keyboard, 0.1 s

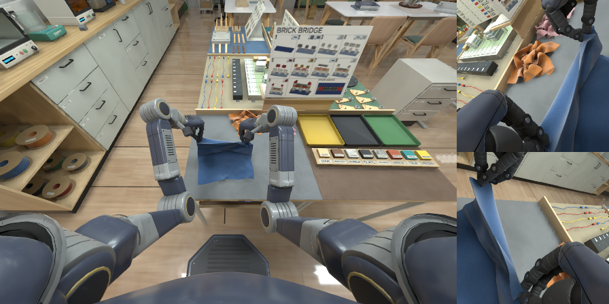R 78 516 431, 0 100 0, -60 0 80, 0, tips 18 42 123, 25 54 125, 7 51 124, -10 43 56, -22 41 51. L -132 510 439, 0 100 0, -66 0 -75, 0, tips 14 -43 124, 26 -47 125, 6 -50 125, -10 -43 56, -22 -42 51. Base. Head 0 54. Camera 645, 0 81 58, 100 0 0

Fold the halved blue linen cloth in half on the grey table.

R> d1 r2 w3 q1 L> w1
